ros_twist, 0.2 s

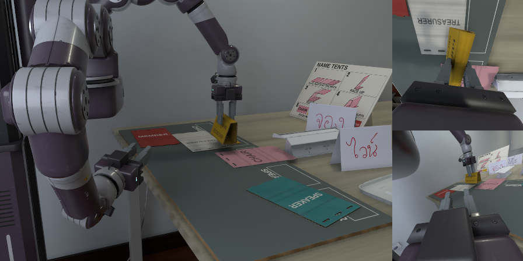R 170 -167 121, 63 75 19, 78 -62 -10, 30. L 519 102 109, -1 0 -100, 99 -10 -1, 31. Base. Camera 29 -977 400, 32 91 -27, 94 -33 0

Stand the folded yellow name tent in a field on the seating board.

right_twist: {linear: {x: -0.010, y: 0.009, z: -0.007}, angular: {x: -0.43, y: -0.54, z: -0.01}}
right_gripper: {position: 0.030}
left_twist: {linear: {x: 0.112, y: 0.156, z: 0.000}, angular: {x: 0.01, y: -0.02, z: 0.32}}
left_gripper: {position: 0.029}
cmd_vel: {linear: {x: 0.000, y: 0.000}, angular: {z: 0.00}}
